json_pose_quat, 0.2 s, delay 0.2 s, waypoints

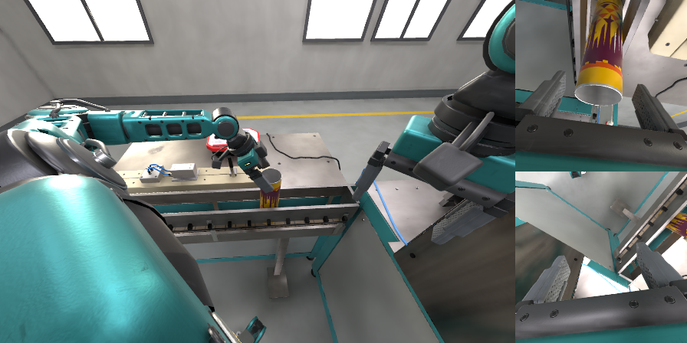R 347 1 1075, 0 0 -100, 0 100 0, 94. L 409 291 904, 35 -36 -87, 71 70 0, 94. Camera 102 55 1293, 54 48 -69, 66 -75 0
{"right": {"position": [0.347, 0.001, 1.075], "rotation": [0.001, 0.000, 1.000, 0.000], "gripper": 0.094}, "left": {"position": [0.409, 0.291, 0.904], "rotation": [0.238, 0.371, 0.892, -0.102], "gripper": 0.094}}

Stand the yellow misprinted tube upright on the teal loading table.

{"right": {"position": [0.347, 0.000, 1.075]}, "left": {"position": [0.425, 0.275, 0.863], "rotation": [0.238, 0.371, 0.892, -0.100]}}
